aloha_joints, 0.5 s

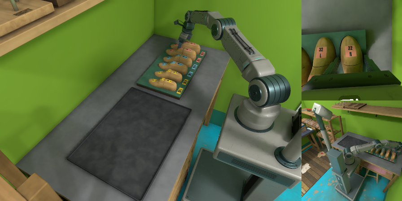R joints 48 74 2 36 9 62 -51, 590 -534 39, 22 0 -97, -1 -100 0, 76. Torso joints 517. Base. Camera 202 727 802, 31 -63 -71, -90 -44 0
[0.846, 1.283, 0.028, 0.627, 0.157, 1.084, -0.898, 0.69, 0.517, 0.000, 0.000, 0.000]

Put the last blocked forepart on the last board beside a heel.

[0.864, 0.957, 0.040, 1.035, 0.164, 1.001, -0.915, 0.69, 0.517, 0.000, 0.000, 0.000]
